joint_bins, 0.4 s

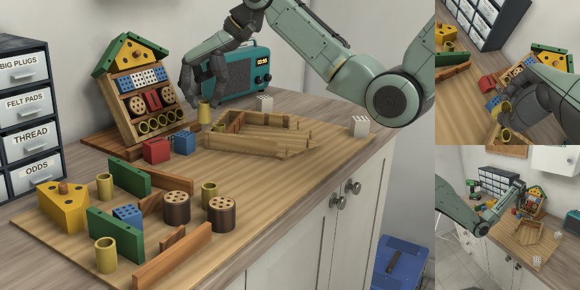R joints 0 22 100 16 -89 -22, 677 73 145, 0 1 -100, 89 45 0, 21, tips 19 34 148, 31 73 150, 8 76 150, -14 51 67. Torso joints 780. Base. Camera 4 805 469, 60 -69 -40, -76 -65 0

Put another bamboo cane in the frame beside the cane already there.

156 135 111 139 132 110 14 128 128 128 128 128 128 128 128 128 128 128 128 128 128 128 128
